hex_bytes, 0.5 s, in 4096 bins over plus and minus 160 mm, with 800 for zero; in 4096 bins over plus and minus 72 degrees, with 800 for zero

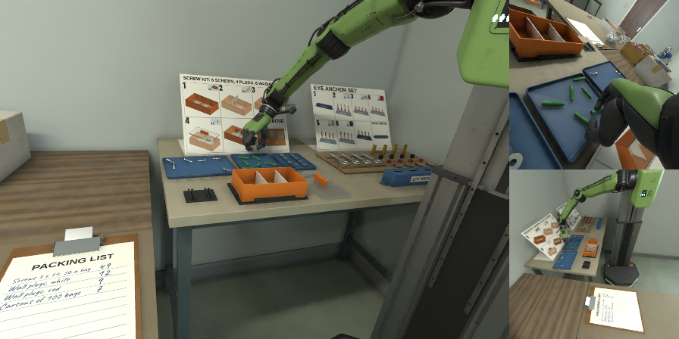R 33 323 978, 0 100 1, -71 1 -70, 9, tips 18 30 106, 17 65 108, 6 43 74, -10 40 66. Base. Camera 1156, 4 37 93, 99 -11 0

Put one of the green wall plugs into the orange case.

8667EB97580E7B9879E70800800800800800800800800800800800800800800800
